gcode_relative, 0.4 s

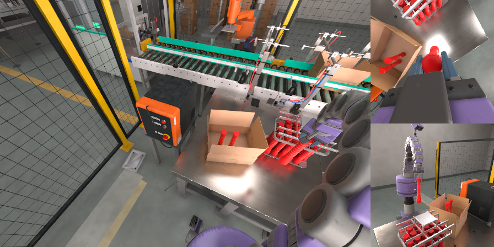R 621 -132 1112, 31 -14 -94, -39 -92 0, 41. Base. Camera 41 177 1652, 56 31 -76, 49 -87 0

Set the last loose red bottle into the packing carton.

G91 G1 X50.6 Y82.2 Z7.5 A0.0 B0.0 C0.0 S31.4
